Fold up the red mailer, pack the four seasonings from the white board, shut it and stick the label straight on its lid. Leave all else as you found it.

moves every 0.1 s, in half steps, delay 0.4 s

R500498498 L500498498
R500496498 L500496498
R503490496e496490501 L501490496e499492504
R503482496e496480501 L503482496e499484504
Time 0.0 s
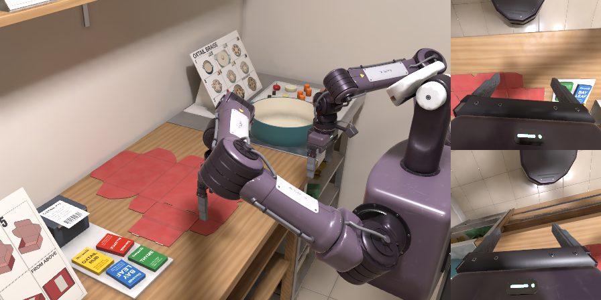C530 R574694564500600500440500420110e645619581 L497693511500600500441500420110e504617438

R500474498e496472501 L502474498e499476504
R500466498e494466501 L500466498e499468504
R500458498e496458501 L500458498e501460504
R501452496e496456499 L501452496e501458504
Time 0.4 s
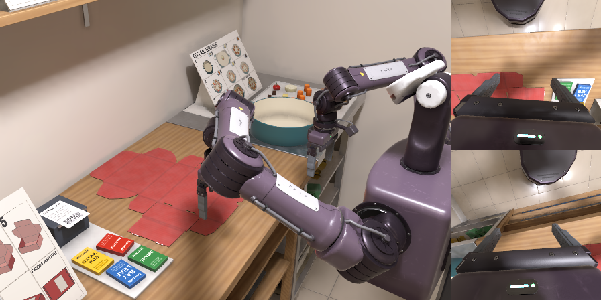C530 R574692564500600500440500420110e646617581 L497691511500600500441500420110e504615438

R503444496e496454497 L501446496e503456505
R502450498e496456499 L500452498e501458504
R500456498e494456501 L502456498e501460504
R500458498e494458501 L502458498e501460504
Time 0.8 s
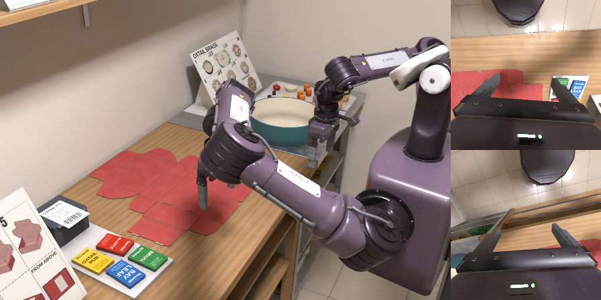C530 R573683564500600500440500420110e646608581 L497681511500600500441500420110e504607438

R500458498e496458499 L502458498e501460504
R501460496e496460501 L501462496e499462504
R501460496e494458501 L501460496e499462504
R500460498e496458501 L501460496e499462504
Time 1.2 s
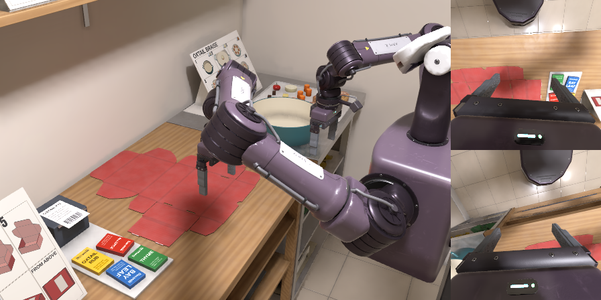C530 R574672564500600500440500420110e646599580 L497671511500600500441500420110e504597438

R500458498e496458501 L502458498e499462504
R503456496e496458499 L502458498e501460504
R503458496e496460499 L501460496e501462504
R500462498e494462501 L501462496e499464504
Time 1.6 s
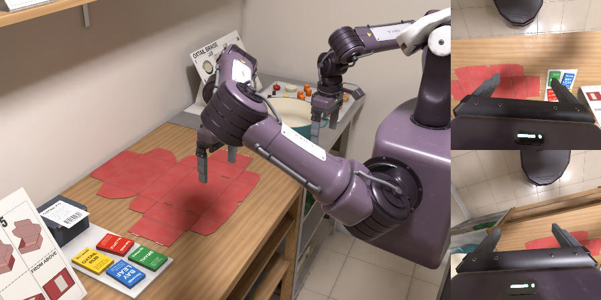C530 R574665564500600500440500420110e646592581 L497663511500600500441500420110e504590438

R500462498e494460501 L500462498e499464504
R501460496e496458501 L500460498e499462504
R501456496e496458501 L503458496e499460504
R501456496e496458501 L503456496e499460504
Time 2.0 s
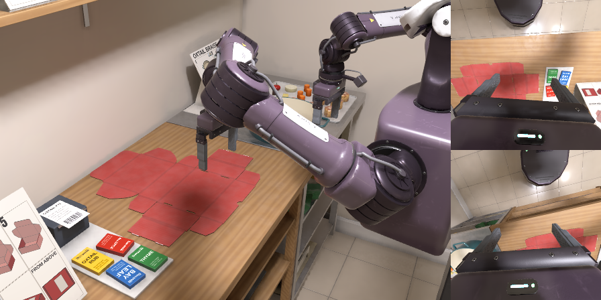C530 R574654564500600500440500420110e646581580 L497653511500600500441500420110e504579438

R503458496e496458501 L503458496e501460504
R502460498e494458501 L500460498e501462504
R500460498e494458499 L500460498e501462506
R500462498e494460501 L501462496e499464504
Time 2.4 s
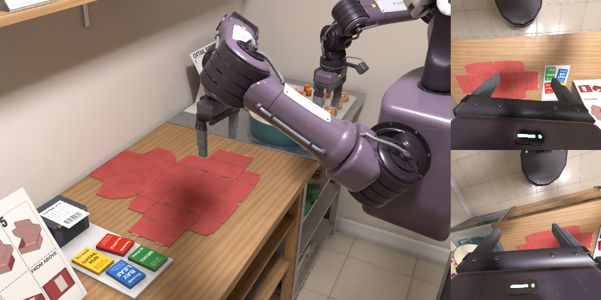C530 R573646564500600500440500420110e646574581 L497645511500600500441500420110e504572438

R501460496e496460501 L501460496e499462504
R501458496e496458501 L503458496e499462504
R503458496e494458501 L503458496e501460506
R503460496e494458501 L501462496e499462506
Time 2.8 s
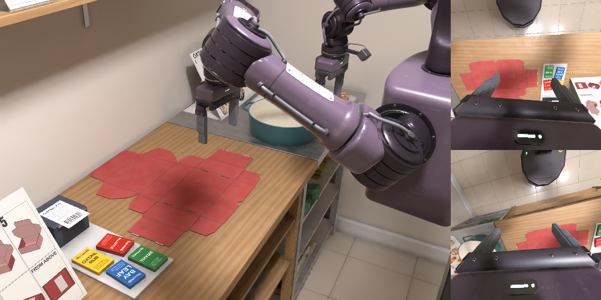C530 R574638564500600500440500420110e646565580 L497636511500600500441500420110e504563438

R500468498e493460503 L500468498e497464506
R500476498e493470503 L500476498e499472506
R501486496e494482501 L500486498e499486504
R503492496
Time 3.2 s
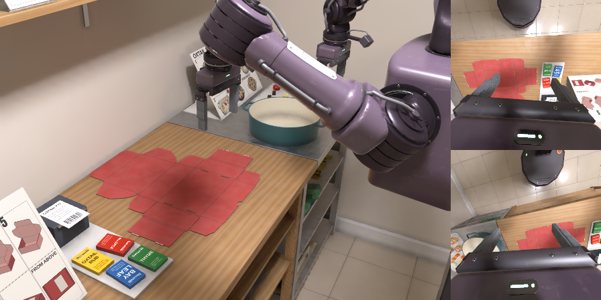C530 R574629564500600500440500420110e646556581 L497627511500600500441500420110e504554437

L501496496
hold
hold
hold
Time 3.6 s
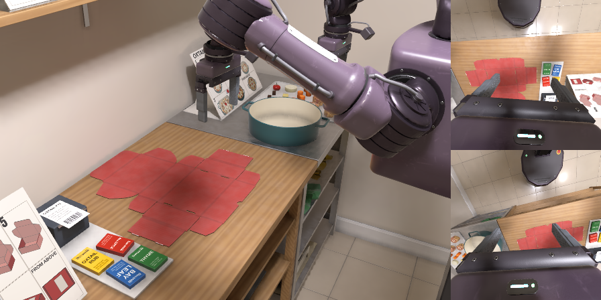C530 R573625564500600500440500420110e645549581 L497623511500600500441500420110e504548438

R500498498
R498500498
R495502495500496502500
R491504492499492504500
R485506491499490504500
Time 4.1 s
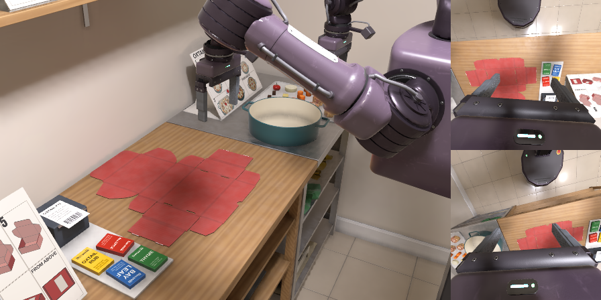C530 R574624564500600500440500420110e646549581 L497623511500600500441500420110e504548438

R479510490497486506500e486512510
R474514487496482510500e488518512
R470516485496478511500e488518512
R465518482496476513500e486520512
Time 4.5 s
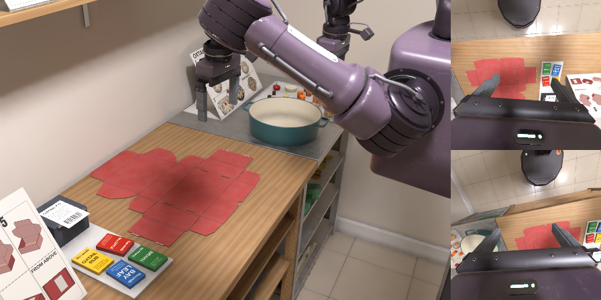C530 R572625564498600499444498417110e645550581 L497623511500600500441500420110e504548438

R461520479495474515500e484524513
R455520476495472517500e484526513
R452522474495470519500e483530515
R448522473496470524500e485534516
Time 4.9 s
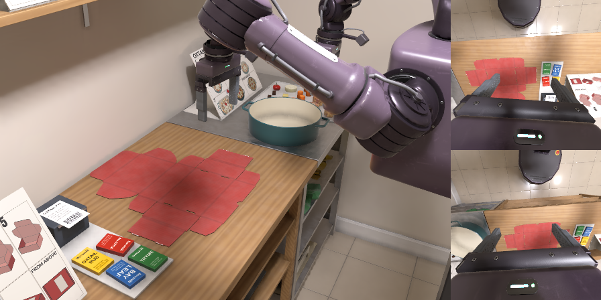C530 R565629561492600495457492410110e643553583 L497623511500600500441500420110e504548438

R444520472496470526500e489536516
R442518470495470528500e487540514
R440516470497472532500e488544512
R438514469498474534500e492546513
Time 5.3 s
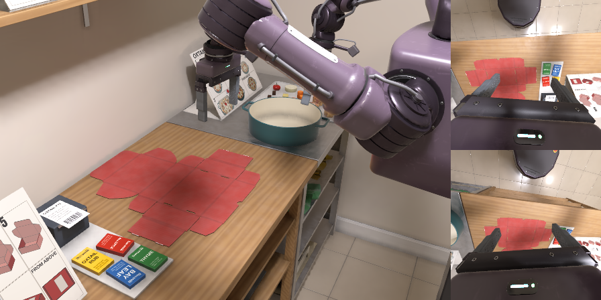C530 R555634556480597488480484403110e640559586 L497623511500600500441500420110e504548438

R440510472500476535500e494550513
R439508476502478537500e498552512
R440506484504482539500e501554508
R441502490504486539500e505556507
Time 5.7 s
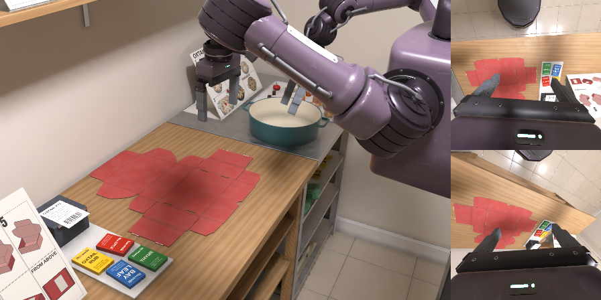C530 R541639550463590479506480402110e638567589 L497623511500600500441500420110e504548438

R443500499506492537500e505552505
R450500508510496538500e508554501 Le501502508
R454500519514502537500e511558498
R460502532514506535500e517552497
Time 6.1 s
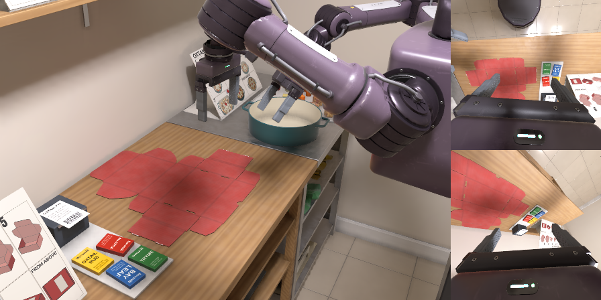C530 R526641545441576472528487405110e637581592 L497623511500600500441500420110e504548437

R469504541517510531500e515552492
R478510547520514526500e516554491
R487522542517516517500e512550490
R492536525511512506500e500550490
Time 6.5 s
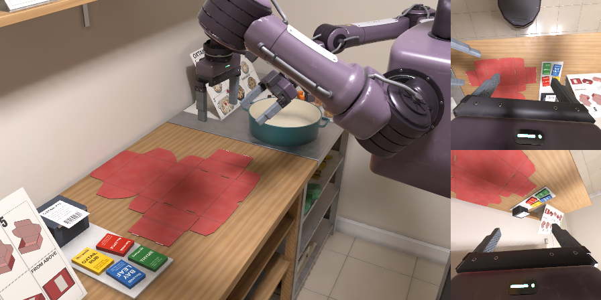C530 R516641548424561477531501405110e639590592 L497623511500600500441500420110e504548438

R492548497505506497500e486560487
R492552474498504489500e477570482
R494548466492506486500e472576475
R497542469488508486500e471578467
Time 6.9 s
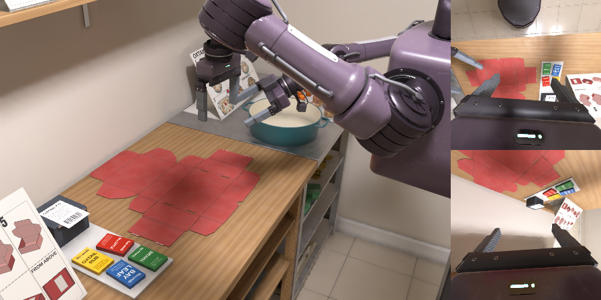C530 R511645558414550492520518404110e643601590 L497623511500600500441500420110e504547437

R500536478488512486500e478578462
R505528493488516486500e483574457
R513524508488520488500e492570454
R518522523490526490500e498564451
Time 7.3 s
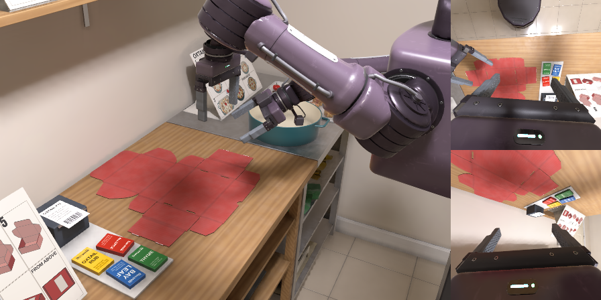C530 R510657554418557493517513402110e639616586 L497623511500600500441500420110e504547438

R522520536491530490500e502558450
R531522544493532491500e509552449
R541528547494532489500e511546449
R549530547494530487500e510540451
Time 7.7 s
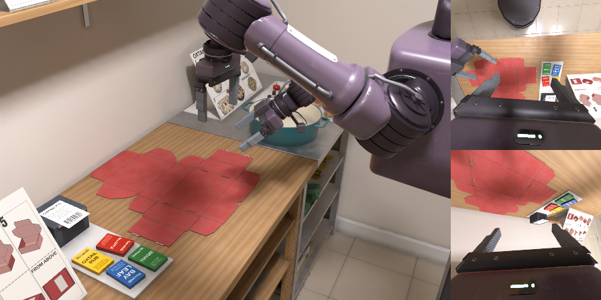C530 R511663554424564498504503400110e637632576 L497623511500600500441500420110e504548437

R553534547494530487500e510536451
R557536544494528487500e512532453
R560538541494528485500e512526455
R561536537494526485500e511522461
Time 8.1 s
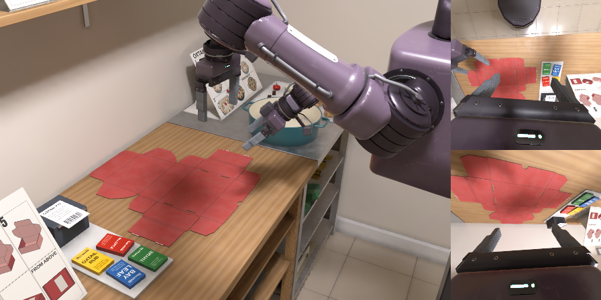C530 R519669565431571512480497402110e640644565 L497623511500600500441500420110e504548438

R562534531496522487500e512518464
R558532526498520488500e512516466
R553528521498518488500e507512471
R548524516498514489500e506508477
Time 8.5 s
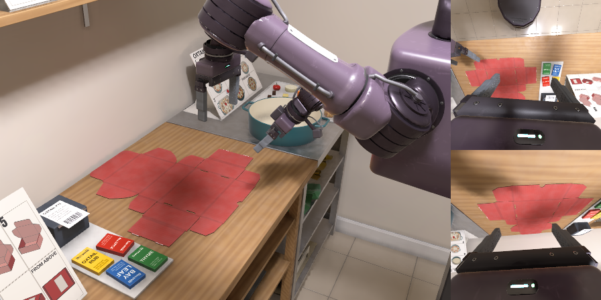C530 R532678575443579522459496409110e645651554 L497623511500600500441500420110e504548438

R540520513497512491500e505506483
R531516507497510493500e500504486
R522510504499506496500e499504492
R512504502e498502498
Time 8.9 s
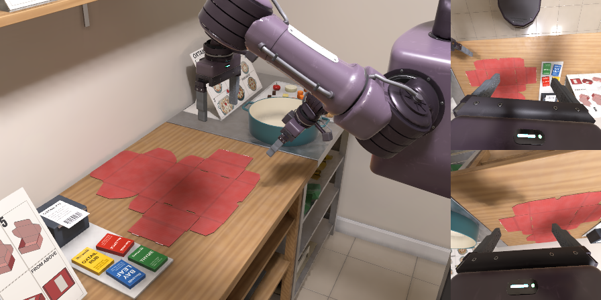C530 R544685581454584528446498416110e648654546 L497623511500600500441500420110e504548438

Re494500501
hold
hold
hold
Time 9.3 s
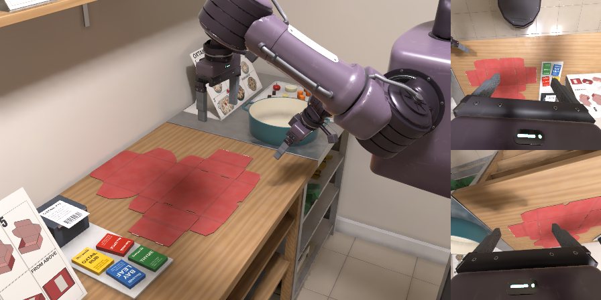C530 R550688583459587529441500419110e650655543 L497623511500600500441500420110e504548438

R502498498
R503498496
R503496496
hold
R501498496
hold
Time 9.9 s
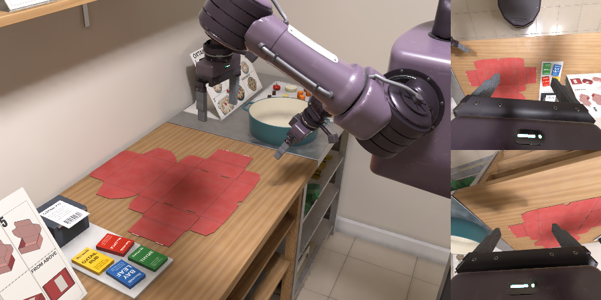C530 R550688583459586529441500419110e650655543 L497623511500600500441500420110e504548438

hold
L502500498
L504502501502502500500
L505508505502506500500
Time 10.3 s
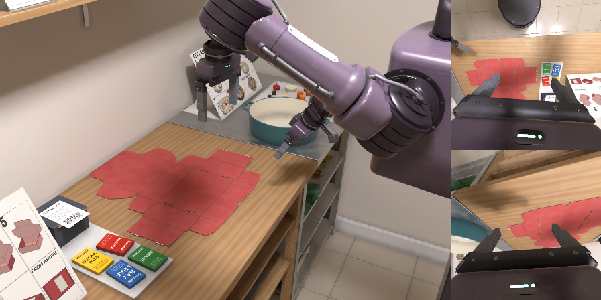C530 R550688583459586529441500419110e650655542 L497623511500600500441500420110e504548438

L509514510502510500500e492516511
L509518516504514501500e488524512
L513522520506518501500e488528512
L516528525508520501500e487532514
L520532528510522502500e485538516
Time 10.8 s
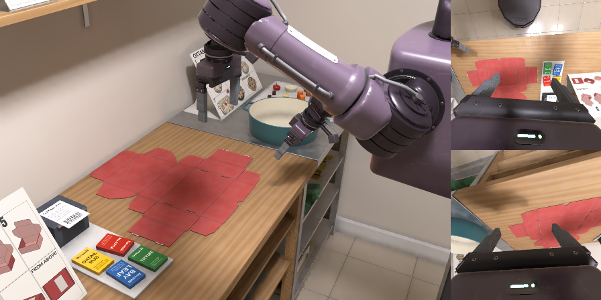C530 R550688583459586529441500419110e651655542 L497624512500600500439500421110e504548438

L523532532512524502500e483544515
L526534537512526502500e484550520
L528536541514528500500e485554518
L531536544518528501500e485560514
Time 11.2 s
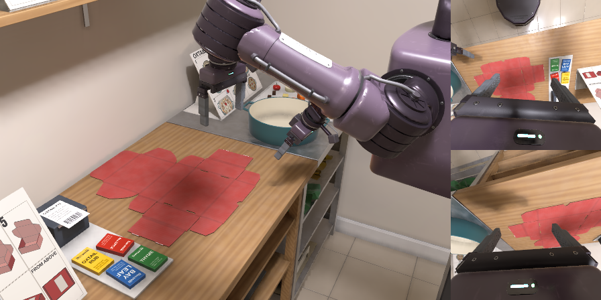C530 R550688583459586529441500419110e651656542 L499629517500600505429503430110e501554440

L533536546520526503500e486566512
L533534546522524504500e488572510
L532530548524524504500e491574507
L530526548526522504500e493582505
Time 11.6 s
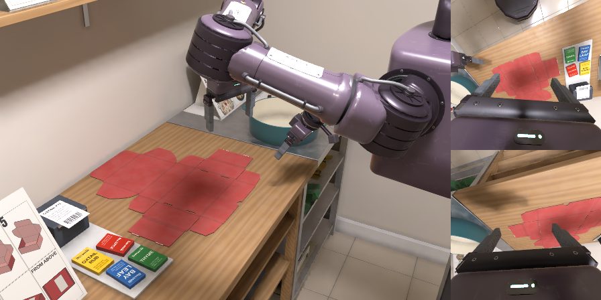C530 R550688583459586529441500419110e651655542 L505638528501599515415509448110e496568444

L527522545528518505500e498584500
L519520542526512504500e503586496
L512516537525508506500e509590495
L509514532525504506500e514590490
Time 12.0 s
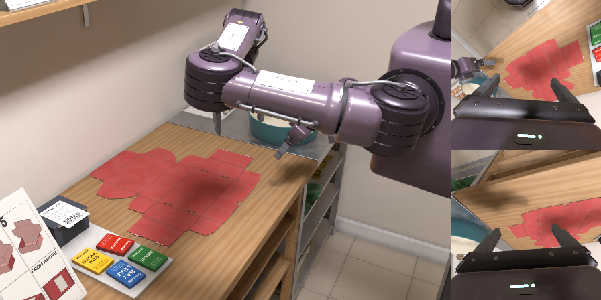C530 R550688583459586529441500419110e651655542 L511645537502596529407512465110e495580446

L504512523523500506500e517588483
L495510515522496504500e524588480
L489510506520492501500e529586474
R500498498 L484508499518490499500e535582473
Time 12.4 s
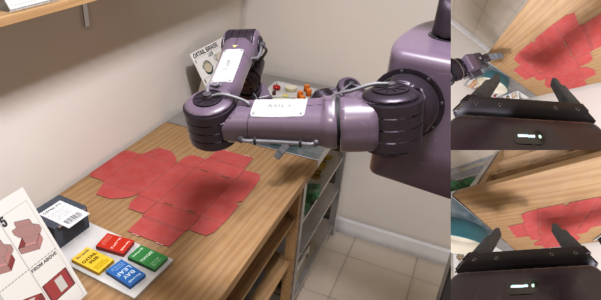C530 R550688583459586529441500419110e651655542 L516650549501587549403514479110e496604444

L477510490514486498500e540578470
L471514481512482498500e542572467
L464518472509480497500e546568465
L458524460506478499500e549564464
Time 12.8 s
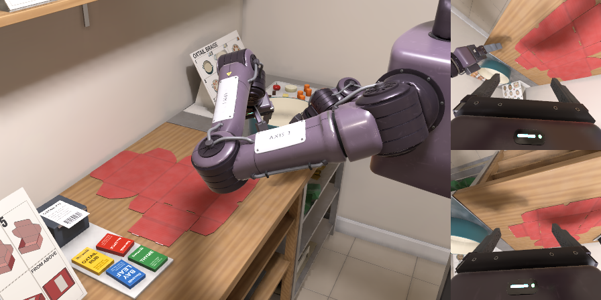C530 R550688583459586529441500419110e651656542 L515653552498579561404514478110e500619440

L451530451504476499500e551558460
L447536440500476500500e552550458
L447540432496476499500e551542460
L450544427492474501500e553538462
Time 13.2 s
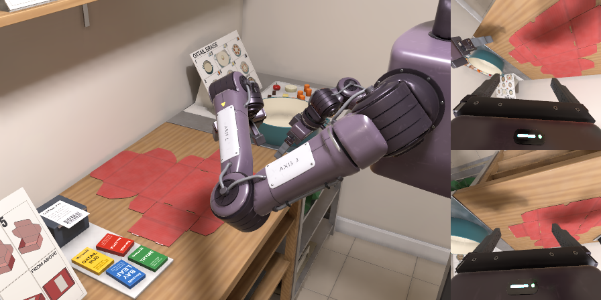C530 R550688583459586529441500419110e651655542 L507657547489573567408519465110e513639431

L453546421490474500500e551532460
L457546416490476500500e549526460
L460546412488478502500e547522461
L466546413486480502500e542516467
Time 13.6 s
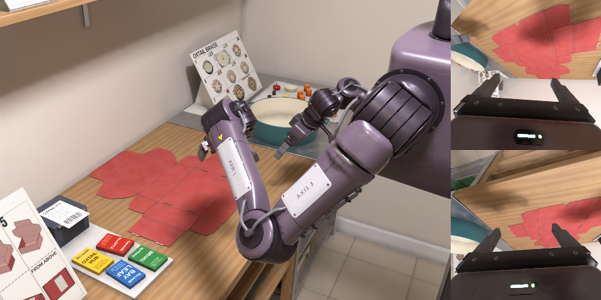C530 R550688583459586529441500419110e650656542 L496664536479574564415519451110e522647423

L472542414486482500500e540512470
L477536419486482500500e535508471
L482532426486484502500e531506475
L487528433488488502500e528504480
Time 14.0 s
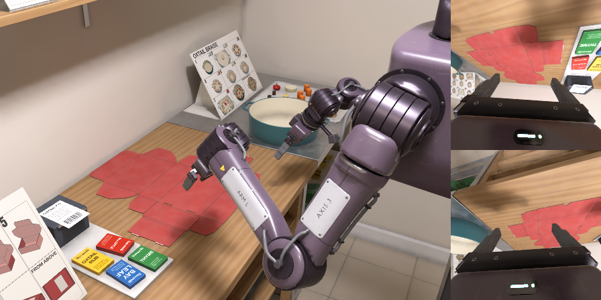C530 R550688583459586529441500419110e650656542 L485676515467579551427513433110e536654412

L492522442490490500500e523504484
L494516452492492501500e518500489
L496512463492494501500
L498508475494496499500
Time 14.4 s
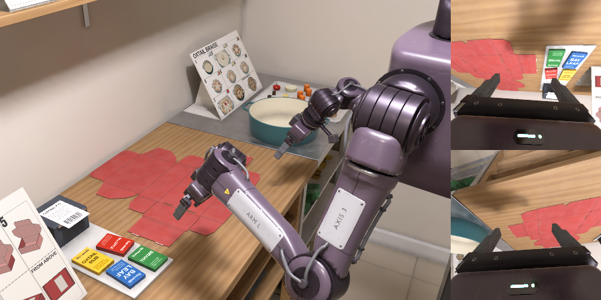C530 R550688583459586529441500419110e650656542 L481684497462584538436505423110e544655406

L498502488
L501500496500498500500
hold
hold
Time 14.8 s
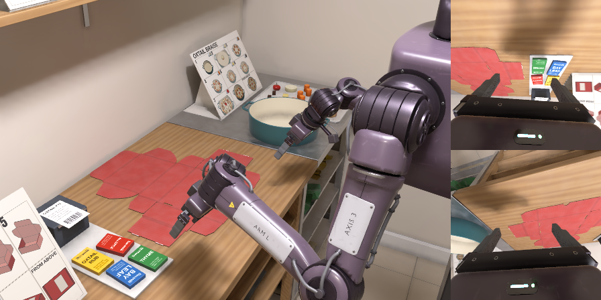C530 R550688583459586529441500419110e650655542 L479688487460586530440500420110e547656403

hold
hold
hold
L502498498
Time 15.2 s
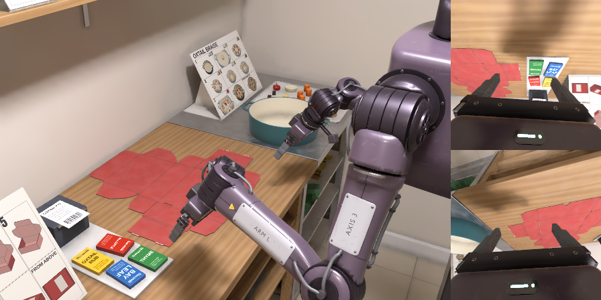C530 R550688583459586529441500419110e650655542 L479688486460587530441500419110e547656403

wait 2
L502498498 B502499501
B508493504
B517484509
L501500506 B527475514
B535469517
B541464520
B545461522
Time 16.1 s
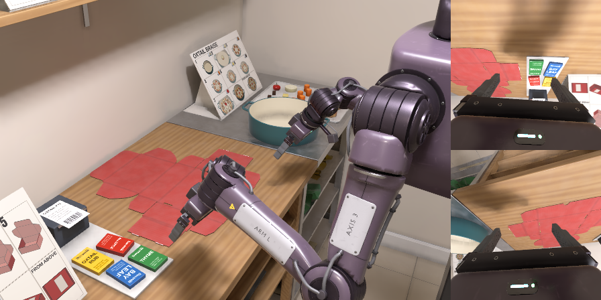C530 R549688583459586529442500419110e649655544 L479688487460587530441501419110e547656405

B545461522
B542464521
B537468519
B531473515
